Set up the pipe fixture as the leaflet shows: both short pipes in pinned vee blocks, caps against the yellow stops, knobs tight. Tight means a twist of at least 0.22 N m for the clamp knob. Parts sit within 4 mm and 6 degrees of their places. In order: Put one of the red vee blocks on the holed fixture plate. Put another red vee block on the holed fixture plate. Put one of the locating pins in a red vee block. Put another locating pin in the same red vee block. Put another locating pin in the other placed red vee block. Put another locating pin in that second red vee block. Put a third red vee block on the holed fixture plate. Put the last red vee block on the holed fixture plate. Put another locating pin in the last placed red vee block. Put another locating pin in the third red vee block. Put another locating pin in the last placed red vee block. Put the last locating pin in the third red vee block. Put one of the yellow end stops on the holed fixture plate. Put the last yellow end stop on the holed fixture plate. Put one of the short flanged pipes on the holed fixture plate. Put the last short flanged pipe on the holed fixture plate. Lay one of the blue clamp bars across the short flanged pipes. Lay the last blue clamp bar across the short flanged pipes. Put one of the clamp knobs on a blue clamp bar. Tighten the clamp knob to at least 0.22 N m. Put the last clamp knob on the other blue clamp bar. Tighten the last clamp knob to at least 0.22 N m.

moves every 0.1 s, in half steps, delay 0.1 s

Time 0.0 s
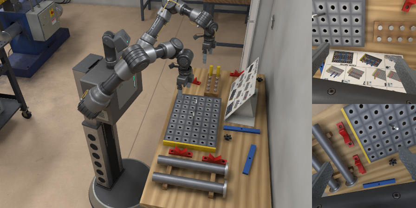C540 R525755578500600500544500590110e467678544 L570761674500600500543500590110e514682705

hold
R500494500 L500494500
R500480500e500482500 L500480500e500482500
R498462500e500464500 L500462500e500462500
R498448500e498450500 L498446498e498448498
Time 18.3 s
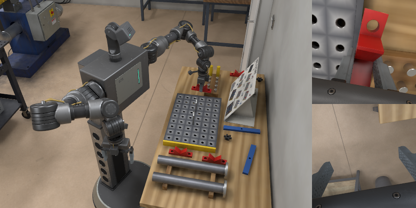C540 R445769476500600500599500483110e386689464 L567827673500600500531500595030e543737720

L536516390498490501500e581512409
L528524413500490500500e562510423
L520528438e544510440
L510522470500496500500e521510469
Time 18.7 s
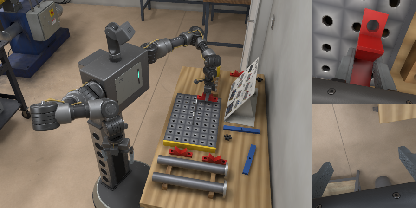C540 R445769476500600500599500483110e386689464 L573831654500600501524500597030e556740705

Le508500490
hold
hold
hold
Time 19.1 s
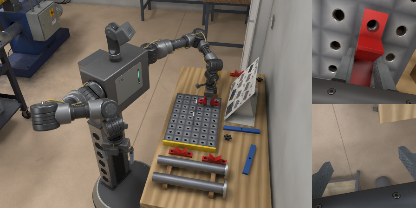C540 R445769476500600500599500483110e385689465 L574834651500600500523500597030e557740703

L501506498499500498500
L501516498
L502520499
L501518502
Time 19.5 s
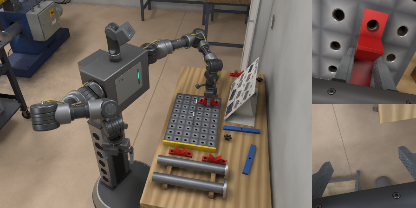C540 R445769476500600500599500483110e385689465 L574835651500600500523500597030e557741703

L501510502
hold
L500502500
hold
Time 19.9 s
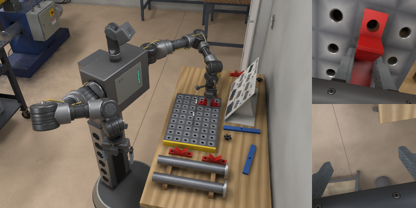C540 R445769476500600500599500483110e385689465 L574837651500600500523500597030e557741703

hold
L500502500500500500516
hold
hold
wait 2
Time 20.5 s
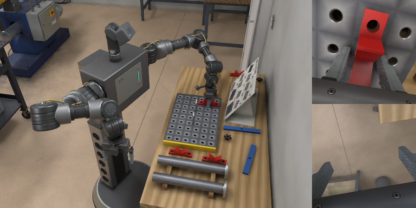C540 R445769476500600500599500483110e385689465 L575837651500600500523500597046e557741703

hold
L500484500
L500456500500502500500
L498436494500510500506
L493438483500526500500
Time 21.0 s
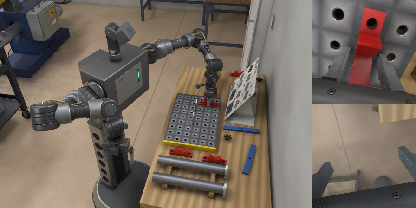C540 R445769476500600500599500483110e385689465 L575831651500600500525500597046e556739704

L488454470502538499500
L484466459502544499500e521476469
Re502496499 L484476450500544500500e526468460
Re501496502 L486482448500544500500e526462453
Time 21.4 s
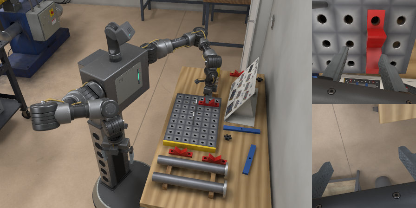C540 R445769476500600500599500483110e386688464 L572823644501600500550500587052e560735699

L485488446500544500500e527468447
L487490446500544500500
L488494443501544502500
L490500443501544502500
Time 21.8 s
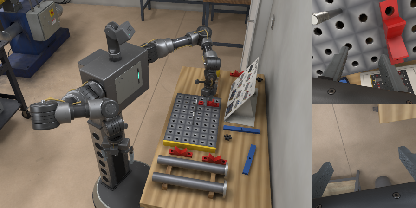C540 R445769476500600500599500483110e386688465 L570821634501600500573499568052e565730689

L494500441500544500500
L495502443500544500500
L497504443500544500500
L497506443498544501500
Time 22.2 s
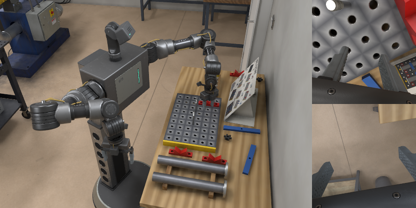C540 R445769476500600500599500483110e386688465 L568822622500600500590500544052e569730678

L497506443498542501500
L497508443500544500500e513498442
L497508443500544500500e511492437
L499508442500544500500e510494437
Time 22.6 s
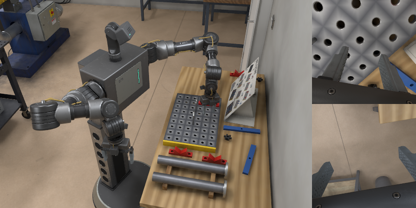C540 R445769476500600500599500483110e386688465 L568823613500600500598500520052e571730670

L498504440500544500500
L497510443500544500500
L497508443499544498500
L497508445499542498500
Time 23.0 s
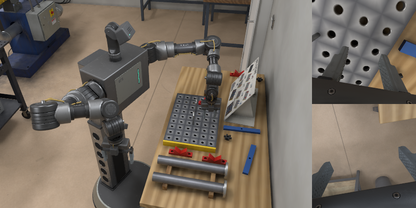C540 R445769476500600500599500483110e386688465 L568825600500600500599500487052e572730655

L499508442500544500500
L499508442500544500500
L499508442498544501500
L497506445498544501500
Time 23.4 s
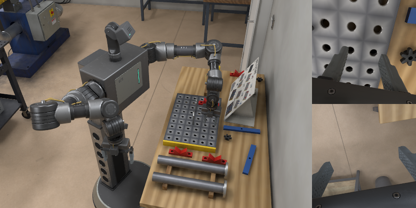C540 R445769476500600500599500483110e386688465 L567826589500600500591500459052e572731644

L497506445500542500500
L499506444500542500500
L499508442499542498500e490494441
L499508442499544498500
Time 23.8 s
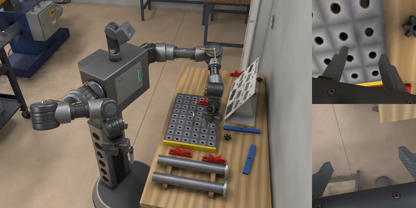C540 R445769476500600500599500483110e386688465 L567828578500600500576500435052e571731633

L499506442500544500500
L501504444500544500500e485508446
L501504444500544500500
L499506444499544498500
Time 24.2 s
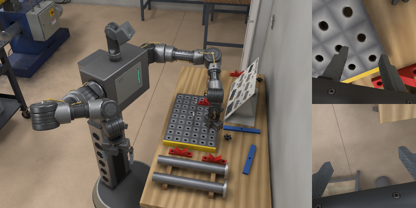C540 R445769476500600500599500483110e385688465 L567829567500600500553500415052e568731621

L499504442500544500500
L499506442500544500500
L500506442498544501500
L501506444498542499500
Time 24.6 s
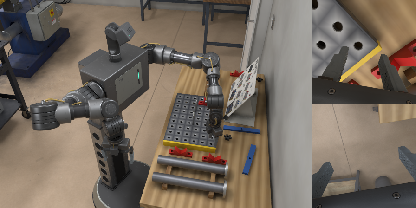C540 R445769476500600500599500483110e385688465 L567830558499600501530501404052e564732613

L501504444499542498500
L499504444499544498500
L499504442500544500500
L499506444500542500500
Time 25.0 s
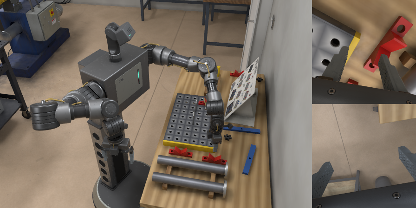C540 R445769476500600500599500483110e385688465 L567831545500600500497500400052e557732599

L500506446500540500500
L500506456498534499500
L502504468498524499500
L502502485499512498500
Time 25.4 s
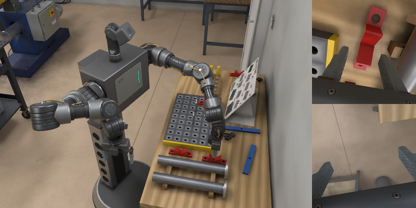C540 R445769476500600500599500483110e385688465 L567832537500600500475500403052e550734590

L501500496500504500500
hold
hold
L500522500
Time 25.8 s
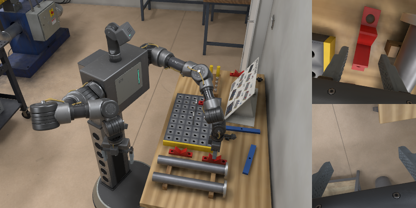C540 R445769476500600500599500483110e385688465 L567832536500600500473500404052e549734589

L500544500
L498560501
L500558500
L500548500
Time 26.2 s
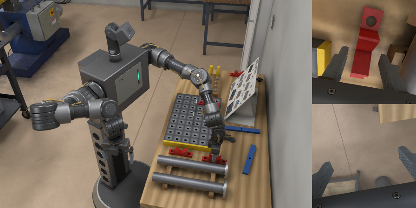C540 R445769476500600500599500483110e385688465 L567841536500600500473500404052e548742588

L500536500
L500518500
L500508500
hold
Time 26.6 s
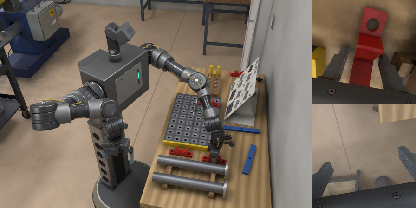C540 R445769476500600500599500483110e385688465 L567846536500600500473500404052e546746587

L500500500500500500460
L500500500500500500460
L500500500500500500460
L501498502500500500460
L500498500500500500465
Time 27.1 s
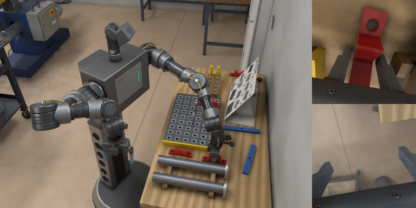C540 R445769476500600500599500483110e385688465 L567846536500600500473500404030e546746587

hold
L500496500
L501482502
L500464500
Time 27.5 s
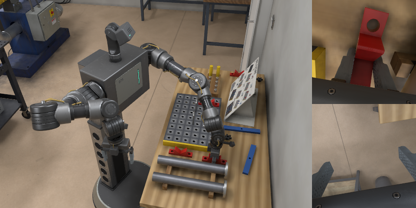C540 R445769476500600500599500483110e385688465 L567845536500600500473500404030e547745587

L500454500
L501458502
L501472502
hold
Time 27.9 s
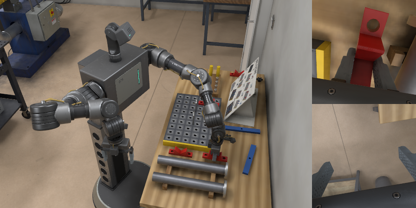C540 R445769476500600500599500483110e385688465 L567838536500600500473500404030e548739588

hold
hold
L492484525
L485468552
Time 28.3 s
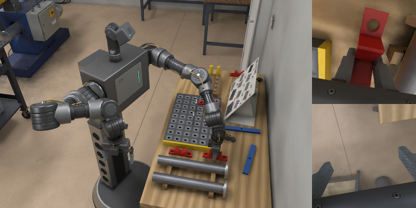C540 R445769476500600500599500483110e385688465 L567837537500600500473500404030e550738590

L481454582500498500500
L478452600
L475458613501496502500
L472470616
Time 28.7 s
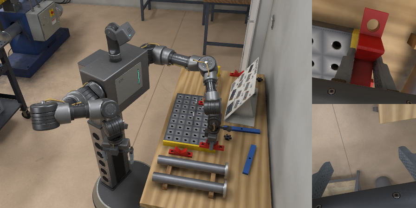C540 R445769476500600500599500483110e385688465 L563829554500600500474500403030e562728608

L470490618
L471510612501498502500
L477530587
L486540554
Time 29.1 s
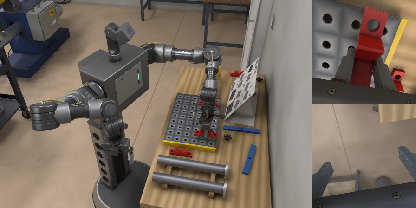C540 R445769476500600500599500483110e385688465 L557830575500600500476499403030e569728626

L494530524
hold
hold
L498498501
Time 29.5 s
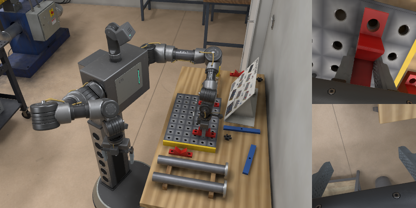C540 R445769476500600500599500483110e385688465 L557834578499600500476500403030e569731628

hold
L500504500
L499512496
L498518492
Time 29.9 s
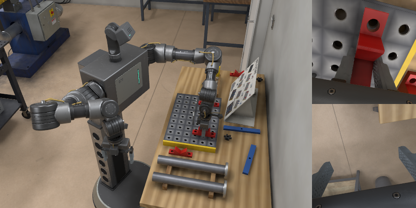C540 R445769476500600500599500483110e385688465 L557834578499600500476500403030e569731627

L498520494
L498516499
L499508502
hold
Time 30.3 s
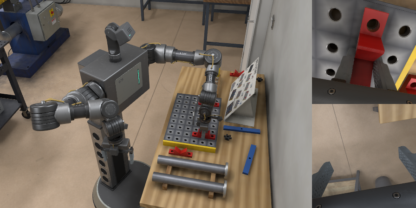C540 R445769476500600500599500483110e385688465 L556837577499600500476500403030e569734626

hold
hold
L501502502500500500516
hold
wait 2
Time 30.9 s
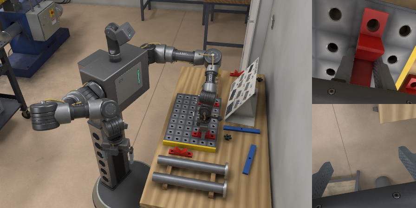C540 R445769476500600500599500483110e385688465 L556837577499600500476500403043e569734626

L500500500
hold
L500484500
L500458500
L505438519500500500491
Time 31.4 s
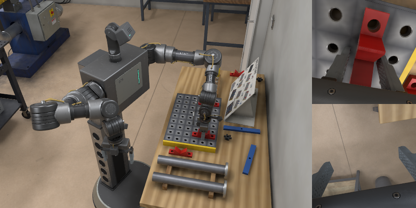C540 R445769476500600500599500483110e385688465 L556836577499600500476500403046e569732627

L512436553
L522448585
L527464605e511466607
L530476614e507474614
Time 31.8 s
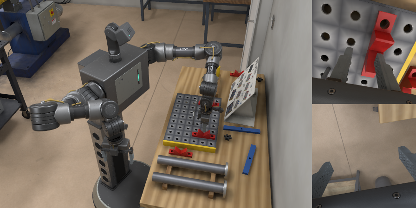C540 R445769476500600500599500483110e385688465 L558826585499600500476500403037e571725637

L530482616
L531482612
L532484616
L533488613
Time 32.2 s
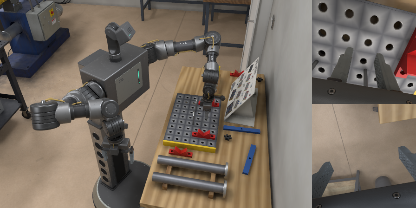C540 R445769476500600500599500483110e385688465 L565821610499600500476500403037e571722666

L538494614
L540498613
L541498611499498498500
L540498613
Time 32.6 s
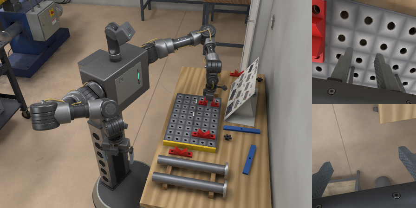C540 R445769476500600500599500483110e385688465 L571820629499600500476499403037e566723683

L540500614
L538504614502500499500
L539508612
L539514612
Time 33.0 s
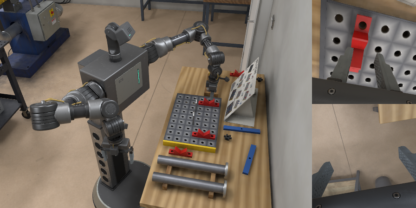C540 R445769476500600500599500483110e385688465 L579820650500600499476499403037e557727702

L539522610
L538528608
L535532604
L532530593
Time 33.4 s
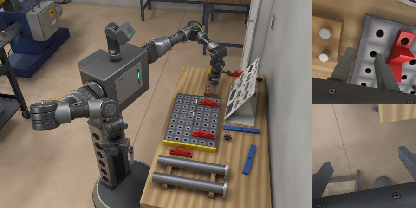C540 R445769476500600500599500483110e385688465 L587824674499600500476499403037e548733715

L525526576
L518518549
L509508525
L504502505
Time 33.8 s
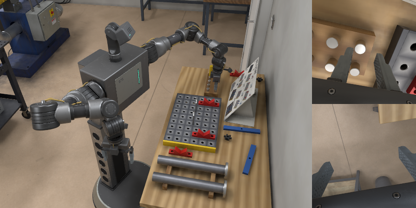C540 R445769476500600500599500483110e385688465 L591829687499600500476500403037e545735718

hold
hold
hold
hold
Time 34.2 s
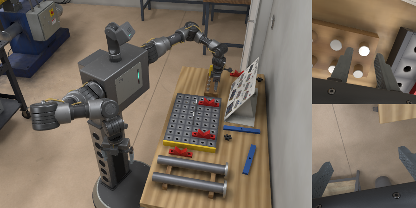C540 R445769476500600500599500483110e385688465 L591829688500600500476500403037e545735718

L499520498
L499538496
L497544497
L499534498
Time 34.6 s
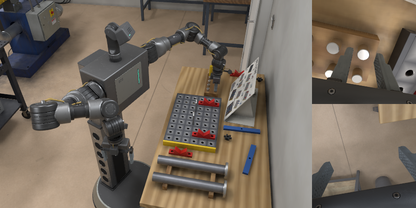C540 R445769476500600500599500483110e385688465 L591835687500600500476500403037e547735716

L499520498
L500508500
hold
L498500501500500500464
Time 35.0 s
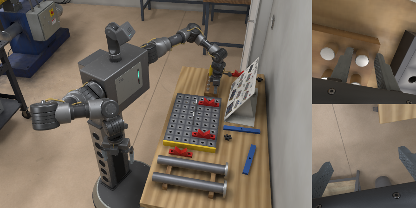C540 R445769476500600500599500483110e385688465 L591837687500600500476500403037e548736715

hold
L500500500
hold
hold
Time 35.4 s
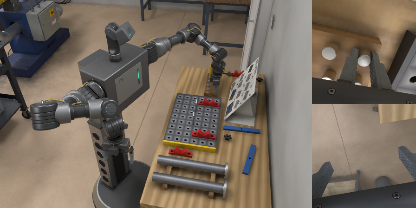C540 R445769476500600500599500483110e386688465 L591837687500600500477500403020e548736715

hold
L499496498
L501480498
L501462496
L499450496
L499452496
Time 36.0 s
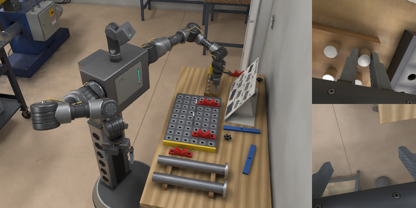C540 R445769476500600500599500483110e386688465 L591833687500600500477500403020e546735717

L499466498
L500484500500500500500
hold
hold
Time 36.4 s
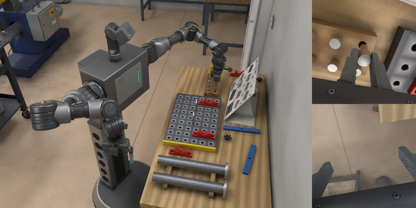C540 R445769476500600500599500483110e385688465 L591828687500600500476500403020e545735718

hold
L499492473
L499484442
L500478409
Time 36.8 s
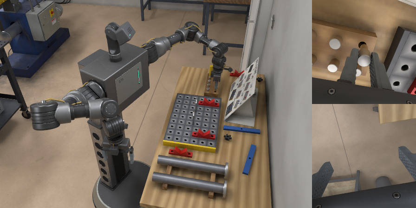C540 R445769476500600500599500483110e385688465 L591827686500600500477500403020e546735718

L501476390
L500476380
L495478379
L492480380
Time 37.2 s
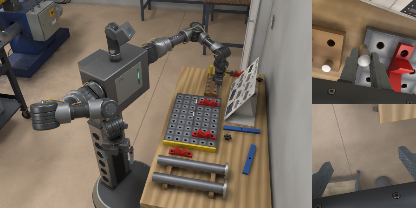C540 R445769476500600500599500483110e386688465 L591823664500600500476500403020e556731704

L486480381
L478484384
L471488381
L467492382
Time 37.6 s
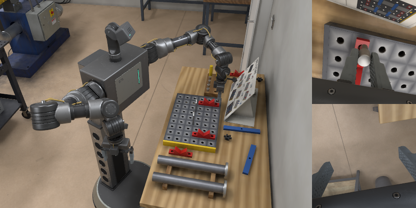C540 R445769476500600500599500483110e386688465 L588820641500600500476500403020e564728689

L465496383
L464498383
L464500383e525492396
L464500383e520490391
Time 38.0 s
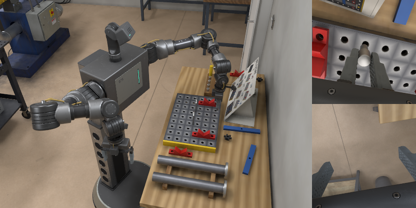C540 R445769476500600500599500483110e386688465 L582819619500600500476500403020e570728671

L464500383e513478389
L464502385e506486388
L466502385e500490388
L464506385
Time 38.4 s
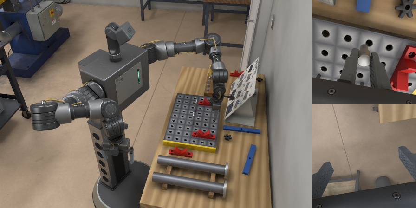C540 R445769476500600500599500483110e385688465 L576819599500600500476500403020e572725654

L466512393
L474518414
L482524441
L490520470
